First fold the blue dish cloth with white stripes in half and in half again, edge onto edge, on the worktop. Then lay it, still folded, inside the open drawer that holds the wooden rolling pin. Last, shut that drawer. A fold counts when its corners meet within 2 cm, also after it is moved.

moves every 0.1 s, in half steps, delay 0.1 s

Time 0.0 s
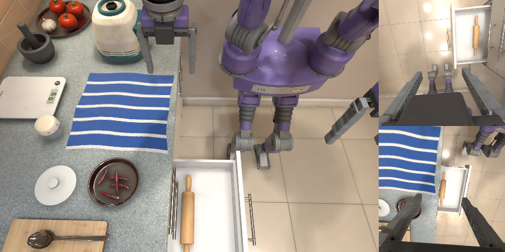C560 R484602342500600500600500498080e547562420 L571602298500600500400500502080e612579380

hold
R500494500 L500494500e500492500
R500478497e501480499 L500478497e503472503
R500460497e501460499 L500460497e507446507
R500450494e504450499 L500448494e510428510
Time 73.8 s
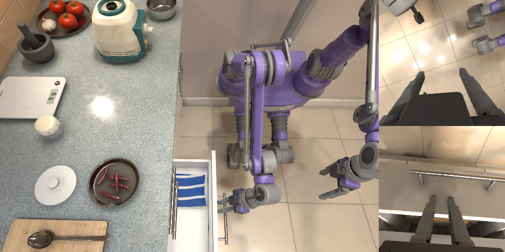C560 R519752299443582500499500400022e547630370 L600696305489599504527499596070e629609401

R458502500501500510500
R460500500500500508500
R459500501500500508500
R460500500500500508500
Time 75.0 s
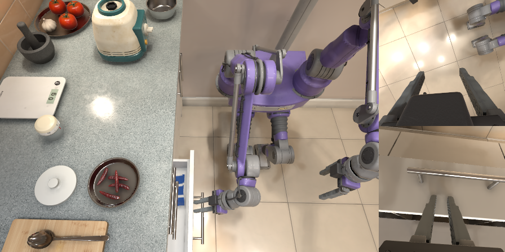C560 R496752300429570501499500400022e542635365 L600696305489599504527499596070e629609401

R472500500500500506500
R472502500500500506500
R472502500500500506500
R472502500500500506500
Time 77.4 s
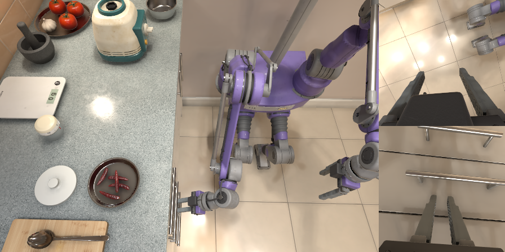C560 R474752300418558501499500400021e535641361 L600696305489599504527499596070e629609401

hold
hold
hold
hold
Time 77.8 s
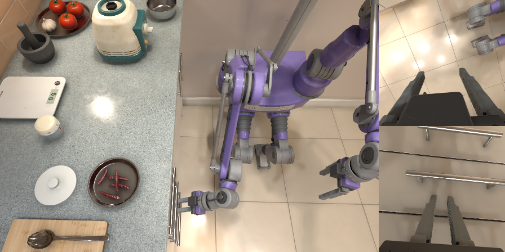C560 R474752300418558501499500400021e536641361 L600696305489599504527499596070e629609401

R521494499500500500511
R545488500500500500526
R566482499
R576478500500500500529
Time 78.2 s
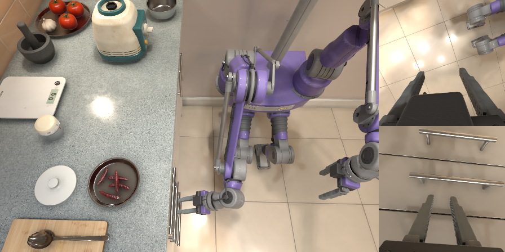C560 R480751300418558501499500400040e538640362 L600696305489599504527499596070e629609401

R581478499
R576478500500500500509
R564482499
R548488500
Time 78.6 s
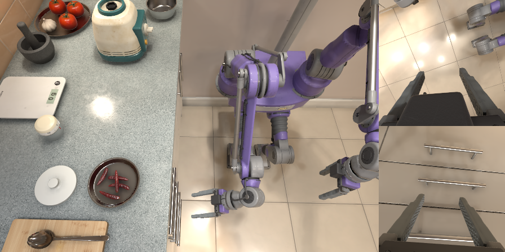C560 R498745300418558501499500400070e546636365 L600696305489599504527499596070e629609401

R527494499
R508498500
hold
hold
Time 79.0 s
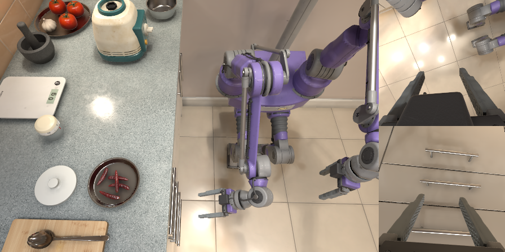C560 R502745300418558501499500400070e547636365 L600696305489599504527499596070e629609401

hold
hold
hold
hold
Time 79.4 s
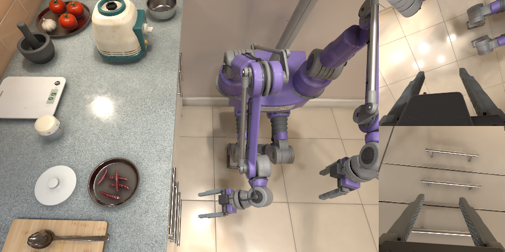C560 R502745300418558501499500400070e547636365 L600696305489599504527499596070e629609401

hold
hold
hold
hold
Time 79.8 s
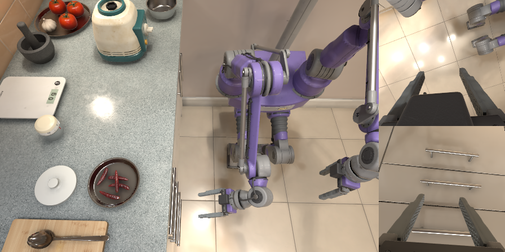C560 R502745300418558501499500400070e547636365 L600696305489599504527499596070e629609401

done
